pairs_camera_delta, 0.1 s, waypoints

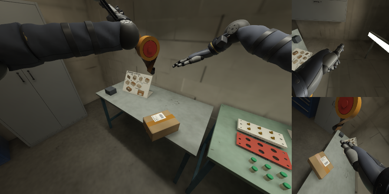R 234 -117 522, -4 81 59, -75 -41 51, 29, tips 55 104 75, 27 143 97, 5 153 102, -17 145 97, -39 120 89. L -93 -368 395, 28 -92 29, 81 5 -59, 0, tips 65 -95 80, 22 -46 75, 5 -42 71, -11 -41 70, -29 -47 74. Base. Head -3 34. Camera 1534, 0 -83 -56

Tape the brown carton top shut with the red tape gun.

R: position x=+0 y=+11 z=+6 rotation rx=+0.3 ry=+0.0 rz=+0.0 grip=+1 thumb thumb_x=+0 thumb_y=+0 thumb_z=+0 ring ring_x=+0 ring_y=+0 ring_z=+0 little little_x=-1 little_y=+2 little_z=-3 | L: position x=+0 y=+9 z=+6 rotation rx=+0.1 ry=+0.5 rz=-0.4 thumb thumb_x=-1 thumb_y=+0 thumb_z=+0 index index_x=+0 index_y=+1 index_z=-4 middle middle_x=+0 middle_y=-1 middle_z=-3 ring ring_x=+0 ring_y=-1 ring_z=-3 little little_x=+0 little_y=+0 little_z=+0 | base forward=+0 left=+0 turn_left=+0.0 | head pan=-0.6 tilt=+0.1
